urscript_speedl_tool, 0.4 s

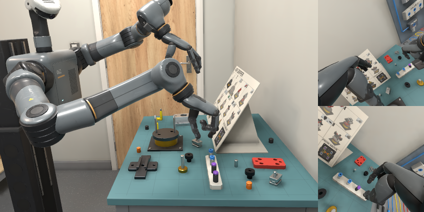R 120 316 745, -1 100 0, 99 1 -11, 10, tips 17 28 123, 25 65 125, 6 44 74, -13 40 67. L 71 149 949, 0 100 0, -100 0 9, 96, tips 17 13 122, 29 -106 123, 6 -107 125, -18 -107 121. Base. Camera 467, -2 28 96, 100 6 0

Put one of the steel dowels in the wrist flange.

speedl(in_tool([0.112, 0.193, 0.090, 0.00, 0.00, 0.00]), a=5) # right
rq_move(220) # right
set_thumb([0.000, 0.000, 0.000]) # right
set_index([0.000, 0.000, 0.000]) # right
set_middle([0.000, 0.000, 0.000]) # right
set_ring([0.000, 0.000, 0.000]) # right
speedl(in_tool([0.000, 0.000, 0.000, 0.00, 0.00, 0.00]), a=5) # left
rq_move(0) # left
set_thumb([0.000, 0.000, 0.000]) # left
set_index([0.000, 0.000, 0.000]) # left
set_middle([0.000, 0.000, 0.000]) # left
set_ring([0.000, 0.000, 0.000]) # left
set_base([0.000, 0.000, 0.000])
